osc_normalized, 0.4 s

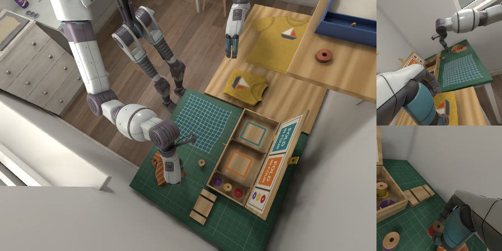R 705 -498 875, 1 1 -100, 54 -84 0, 10, tips 21 37 153, 23 81 154, 9 54 81. L 564 82 1004, 4 -8 -100, -50 86 -9, 56, tips 21 -20 153, 30 -96 155, 6 -96 154. Base. Camera 878 -437 1666, -34 16 -93, 76 62 -17

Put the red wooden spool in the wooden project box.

[0.426, 0.174, 0.192, -0.001, -0.010, 0.175, 1.00, 0.006, 0.001, 0.005, 0.000, 0.000, 0.000, 0.000, 0.007, -0.009, 0.000, 0.000, 0.000, 0.000, 0.000, 0.000, 0.06, 0.000, 0.000, 0.000, 0.000, 0.000, 0.000, 0.000, 0.000, 0.000, 0.000, 0.000, 0.000]
